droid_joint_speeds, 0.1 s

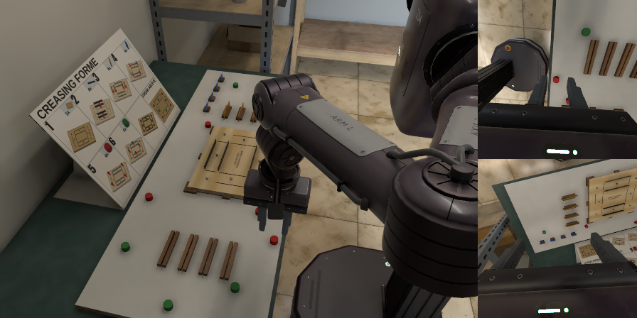R joints 4 124 14 121 -70 38 142, 403 -324 345, 15 14 -98, 11 98 16, 110. L joints 116 73 -123 134 -79 0 59, 333 277 137, 0 0 -100, 100 0 0, 32. Torso joints 780. Base. Camera 295 738 733, 16 -72 -68, -98 -22 0

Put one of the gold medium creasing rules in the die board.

[0.57, -0.46, -0.69, -0.05, -0.08, -0.20, -0.44, 0.00, 0.01, -0.01, 0.00, 0.00, -0.01, 0.01, 0.00, 0.71, -0.004, 0.000, 0.000, 0.00]
